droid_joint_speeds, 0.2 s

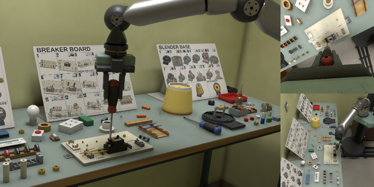R joints -12 59 -11 48 10 73 76, 732 95 202, -1 0 -100, -95 -30 1, 32. Torso joints 582. Camera 601 1122 500, 5 -96 -27, -99 -7 9

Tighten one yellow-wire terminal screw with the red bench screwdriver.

[0.11, -0.04, 0.29, 0.03, -0.28, -0.03, -1.55, 1.00, 0.000]
